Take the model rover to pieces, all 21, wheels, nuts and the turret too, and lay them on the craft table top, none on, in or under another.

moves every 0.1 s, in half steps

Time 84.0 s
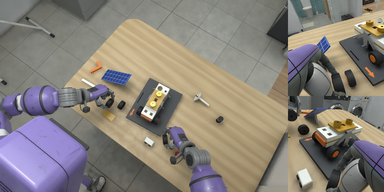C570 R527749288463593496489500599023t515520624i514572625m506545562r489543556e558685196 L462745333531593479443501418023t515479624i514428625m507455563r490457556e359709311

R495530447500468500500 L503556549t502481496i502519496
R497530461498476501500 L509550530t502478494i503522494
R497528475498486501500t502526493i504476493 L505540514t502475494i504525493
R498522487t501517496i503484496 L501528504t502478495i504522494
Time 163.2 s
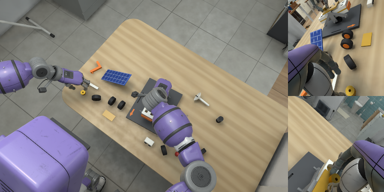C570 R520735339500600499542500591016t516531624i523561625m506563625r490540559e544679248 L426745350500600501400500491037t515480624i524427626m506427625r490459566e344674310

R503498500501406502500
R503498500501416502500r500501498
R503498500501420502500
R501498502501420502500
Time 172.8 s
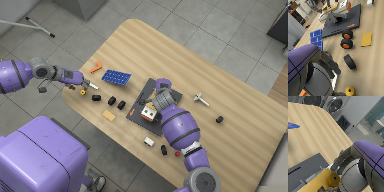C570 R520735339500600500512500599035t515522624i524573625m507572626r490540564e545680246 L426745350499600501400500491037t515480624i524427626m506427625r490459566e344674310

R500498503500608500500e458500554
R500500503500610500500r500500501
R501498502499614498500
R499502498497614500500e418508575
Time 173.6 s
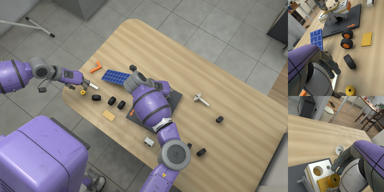C570 R520734339500600500598500518035t515522624i524572626m507572626r490540566e526681265 L426745350499600501400500491037t515480624i524427626m506427625r490459566e344674310

R498502501498498501500t500501500i500498500m500498500
Rt500506500i500492500m500492500
R500500500500496500500t500512500i500487500m500487500
R500500500t500511500i500491499m500494499
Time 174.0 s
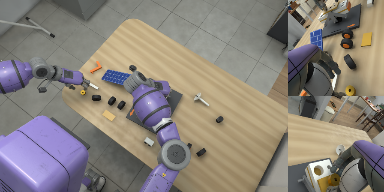C570 R520735339500600500598500520022t515527624i524565626m507564626r490540566e526681265 L426745350499600501400500491037t515480624i524427626m506427625r490459566e344674310

R500500500500496500500t500506500i499493499m500494499
R500500500500490500500t500502499i499498499m499497498
R500500500500452500500t501507498i499496499m499493498r500501498
R502500499500412500500t501513496i499494498m499492497r500500497e567490446
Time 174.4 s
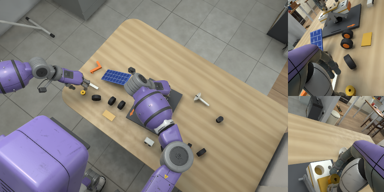C570 R520735339500600500596500528018t515529625i524561625m506562626r490540566e530681262 L426745350500600501400500491037t515480624i524427626m506427625r490459566e344674310

R502500499501394502500
R502500499500388503500t500515495i499493498m500492497r500500497
R500500500501388502500r500500497e554494435
R502500499501394502500t499514496
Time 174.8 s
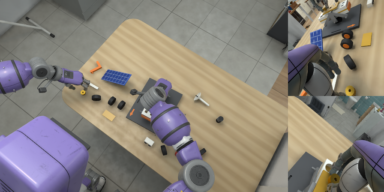C570 R519735339500600499540501592016t516530624i524560625m506561625r490540562e543680249 L426745350500600501400500491037t515480624i524427626m506427625r490459566e344674310

R502500499501402502500r500501497e524488468
R503500500501414502500
R503500500501420502500
R503500500501418502500t498515496r500501497
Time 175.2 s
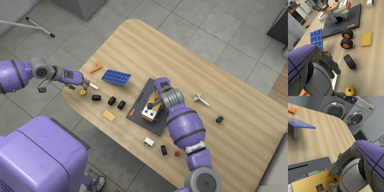C570 R520735339500600499475501597016t516529624i524560625m506561625r490541559e546679245 L426745350500600501400500491037t515480624i524427626m506427625r490459566e344674310

R503500500501418502500
R503500500500416500500
R501500502500416500500
R498500501500414500500t498512496i499495498m500493497r500501500
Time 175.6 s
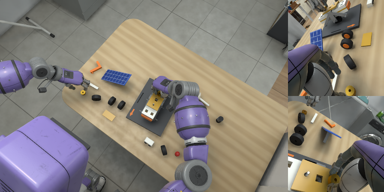C570 R520735339501600500424501565016t516529624i524560625m506561626r490542556e539684253 L426745350499600501400500491037t515480624i524427626m506427625r490459566e344674310

R498500501501442502500t499505499i500498500m500497499
R498498501498482501500t500499500i500501500m500501500r500499500
R502498499497528500500i500501500r500499500
R502500499499566498500t500499500i500502500m500502500
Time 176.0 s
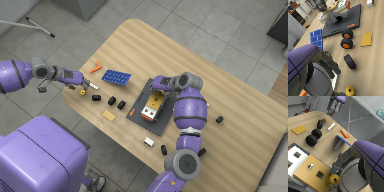C570 R520735339500600499414500551019t516528625i524561625m507563626r490542556e534684258 L426745350499600501400500491037t515480624i524427626m506427625r490459566e344674310

R502500499500586500500t500498500i500502500m500502500e565496429
R500500500501586502500t500496500i500505500m500504500r500500501
R500500500501584502500t500493500i500511500m500509499r500499505
R497500500501584502500t500496500i499510500m500507499r500499505
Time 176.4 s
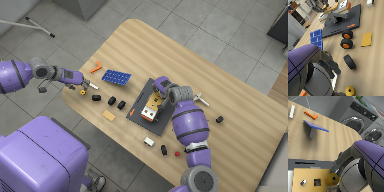C570 R520735339500600499461501592028t516524625i524567625m507568626r490541558e545681246 L426745350500600501400500491037t515480624i524427626m506427625r490459566e344674310

R497500500501582502500i499505500r500499506
R497500500500582500500r500499505
R498498501500592500500i500499500
R500498503500602500500r500500502
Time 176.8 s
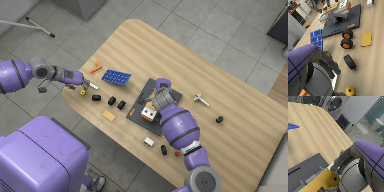C570 R520735339499600499522501597035t515522625i523572626m507572625r490540565e545678246 L426745350499600501400500491037t515480624i524427626m506427625r490459566e344674310

R501500502500610500500r500500501
R498500501499614498500
R498500501499612498500e427506574
R498500501499608498500t499502500i500498500m500498500
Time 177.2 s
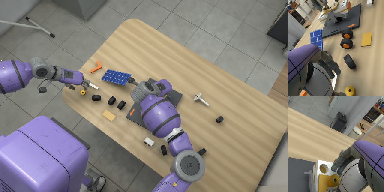C570 R520734339499600500581501559035t516522625i524572626m507572625r490540566e534680259 L426745350499600501400500491037t515480624i524427626m506427625r490459566e344674310

R499500498499576498500t499508500i500492500m500493500
Rt500512500i500488500m500488500
R500502497497504500500t500509500i500491500m500491500
R499502498497498500500t501504499i500498499m500499499
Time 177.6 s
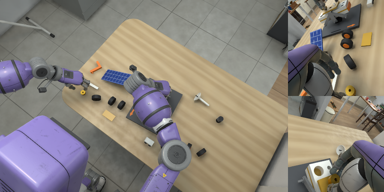C570 R520734339500600501598500520019t515529625i524563626m507564626r490540566e526681265 L426745350499600501400500491037t515480624i524427626m506427625r490459566e344674310

R500502500500496500500t501508497i499499499m499499498r500501498
R500502500500494500500t501513495i499497498m499496497r500500497
R502500499500462500500
R503500500500418500500t500512496i500494498m500493498r500500497e561488452
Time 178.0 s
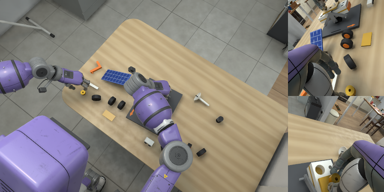C570 R520735339500600500595500532016t516532624i523562625m506564624r490540563e529681263 L426745350500600501400500491037t515480624i524427626m506427625r490459566e344674310

R503500500500394500500t499511497r500500497
R502498499500388500500
R500500500501390502500r500501497e555494436
R500500500501392502500
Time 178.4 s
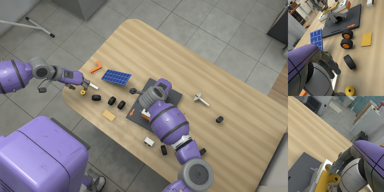C570 R520735339500600499544501590016t516531624i524561625m506564625r490540560e543679249 L426745350500600501400500491037t515480624i524427626m506427625r490459566e344674310

R502500499501400502500e526488464
R503500500501410502500t499512497i499496499r500501498
R503500500501418502500
R501500502501420502500
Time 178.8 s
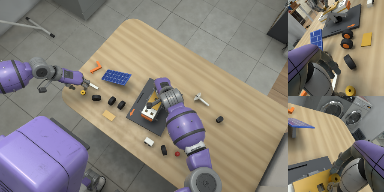C570 R520735339500600499478501598016t516532624i524561625m506564625r490542557e546679245 L426745350500600501400500491037t515480624i524427626m506427625r490459566e344674310

R501500502501418502500r500501499
R501500502501416502500
R501500502501414502500
R500500503500414500500t498511497
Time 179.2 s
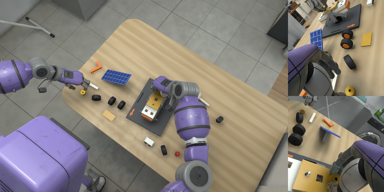C570 R520735339500600500426500567016t516532624i524562625m506564625r490543556e539684252 L426745350499600502400500491037t515480624i524427626m506427625r490459566e344674310

R498500501501436502500t499505499i499498500m500497499
Rt499500500i500501500m500501500
R498500501500518500500t500499500
R501500502499560498500t500499500i500502500m500502500
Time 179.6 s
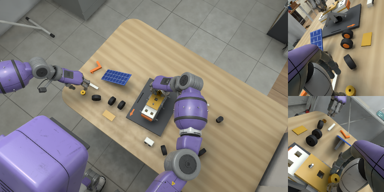C570 R520735339500600500413500550019t516530625i524562625m506565625r490543556e534684258 L426745350499600501400500491037t515480624i524427626m506427625r490459566e344674310

R500500500499582498500t500499500i500503500m500503500
R499500498500586500500t500497500i500504500m500503500e552484441
R497500500501586502500t499493500i500508500m500507500r500498504
R497500500502582503500i500507500m500505500r500499505
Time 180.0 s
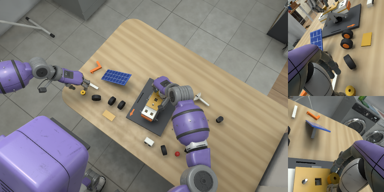C570 R520735339501600499458501591027t516526625i524568625m506569625r490542557e545681246 L426745350500600501400500491037t515480624i524427626m506427625r490459566e344674310

R498498501501582502500m500503500r500499505
R500500500500582500500i500501500r500499506
R498500501500590500500
R500500500500600500500t500499500
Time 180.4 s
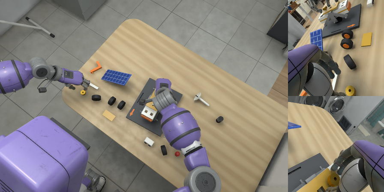C570 R520735339500600499519501598034t515522625i524572625m506572625r490540564e545678246 L426745350499600501400500491037t515480624i524427626m506427625r490459566e344674310

R501498502500608500500r500500502
R500498503500610500500r500500501
R498500501499614498500e430506574
R500502500499614498500
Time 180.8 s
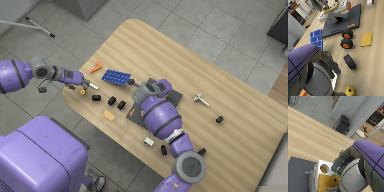C570 R520734339499600500584501555035t515522625i524572625m506572625r490540566e535680258 L426745350499600501400499491037t515480624i524427626m506427625r490459566e344674310

R499500498499586498500
R498500497497540500500
hold
hold
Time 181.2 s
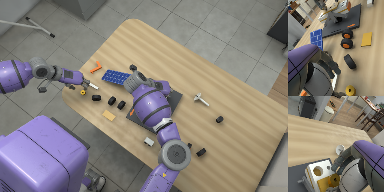C570 R520734339499600501598500518035t515522625i524572625m506572625r490540566e526681265 L426745350499600501400500491037t515480624i524427626m506427625r490459566e344674310

Rt500501500
Rt500507500i500495500m500494500
R500502500500498500500t500512500i500489500m500488500
R500500500500496500500t500512500i500489500m500488500
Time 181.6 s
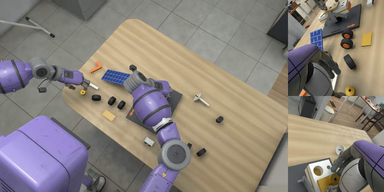C570 R520734339500600500598500519028t515525625i524569625m506569625r490540566e526681265 L426745350499600501400500491037t515480624i524427626m506427625r490459566e344674310

R500500500500496500500t500502499i499500500m500499499
R500500500500496500500t500505497i499502499m500500498r500500499
Rt501511496i499499499m500497497r500500497
R503500500500498500500t501513496i500496499m500495498
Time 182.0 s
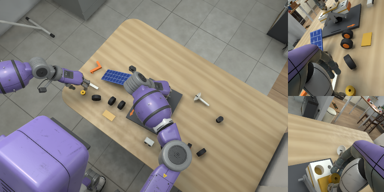C570 R520735339500600500598500522018t515531624i523564624m506565625r490540565e527681265 L426745350499600501400500491037t515480624i524427626m506427625r490459566e344674310

R503498500500490500500t501511497r500500497
R501498502500452500500t500511497i500496499m500493498r500500497e536488472
R501500502500412500500t500506499i500498500m500495499
R502498499500394500500t499508498m500495498r500500497
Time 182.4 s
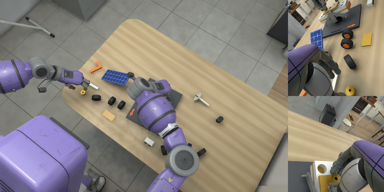C570 R520735339500600500589500545016t516532624i523563625m506564625r490540561e534680259 L426745350500600501400500491037t515480624i524427626m506427625r490459566e344674310

R500498497501390502500t500510497i499498499m499495498r500501497e565492432
R502498499501390502500t499512497i499496499m499494498
R502500499501394502500r500501498e539492451
R500500500501404502500r500501498
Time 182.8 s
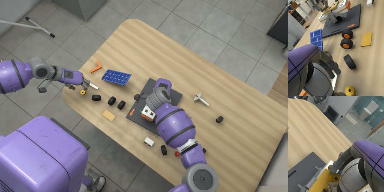C570 R520735339500600499531501595016t517532624i523563625m506564625r490541558e545678246 L426745350500600501400500491037t515480624i524427626m506427625r490459566e344674310

R501498502501414502500i500495498m500493497e511496485
R502498503501420502500
R502500503501418502500
R501500502501416502500
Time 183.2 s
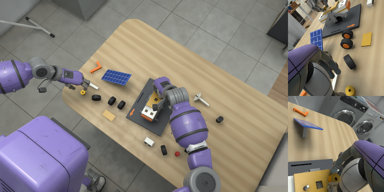C570 R520735339500600499460501592016t517532624i524562624m506564625r490542556e545680246 L426745350499600501400500491037t515480624i524427626m506427625r490459566e344674310

R501498502501418502500
R500500503501416502500
R498500501501418502500t498512496m500494498r500501499
R497498500501442502500
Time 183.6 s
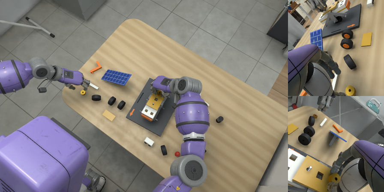C570 R520735339500600500415500553016t516532624i524562624m506564625r490542556e535684257 L426745350499600502400500491037t515480624i524427626m506427625r490459566e344674310

R496494501500474500500
R497494500
R500494500t499510497i499497500
R500496500t499507498i499499500m500495498
